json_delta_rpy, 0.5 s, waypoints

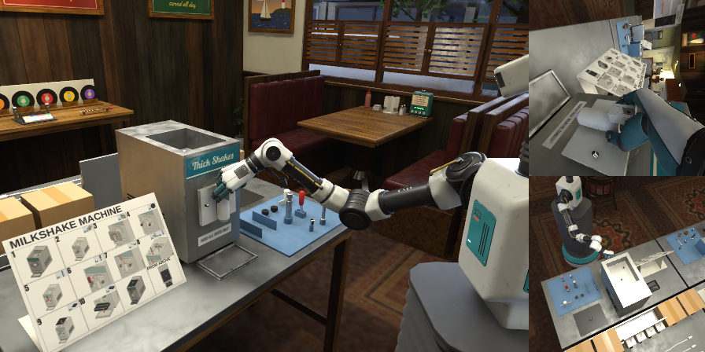R 660 -452 237, 53 -41 -74, 59 80 -2, 32, tips 16 23 124, 23 71 126, 7 69 126, -10 43 56, -22 42 51. Base. Camera 490 689 759, 3 -93 -36, -100 -4 3

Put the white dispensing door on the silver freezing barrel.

{"arm": {"position": {"x": 1.8, "y": -4.8, "z": 0.6}, "rotation": {"roll": 0.1, "pitch": 0.1, "yaw": 2.9}, "grip": 0.17, "thumb": {"thumb_x": -0.2, "thumb_y": 33.0, "thumb_z": -11.9}, "index": {"index_x": -2.5, "index_y": -20.4, "index_z": -6.1}, "middle": {"middle_x": -0.7, "middle_y": -16.6, "middle_z": -6.7}, "ring": {"ring_x": -0.3, "ring_y": -0.5, "ring_z": 0.5}, "little": {"little_x": 0.4, "little_y": 0.0, "little_z": 0.0}}, "base": {"forward": 0.1, "left": -0.1, "turn_left": 0.0}}
